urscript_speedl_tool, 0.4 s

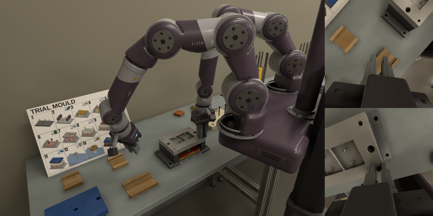R 155 549 825, 0 100 0, 91 0 41, 15. L -131 495 664, 18 91 37, 90 0 -44, 14. Base. Camera 644, -2 44 90, 100 5 0

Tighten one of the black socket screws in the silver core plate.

speedl(in_tool([0.001, -0.002, 0.001, 0.00, 0.00, -0.52]), a=5) # right
rq_move(216) # right
speedl(in_tool([0.000, 0.000, 0.000, 0.00, 0.00, 0.00]), a=5) # left
rq_move(216) # left
set_base([0.000, 0.000, 0.000])
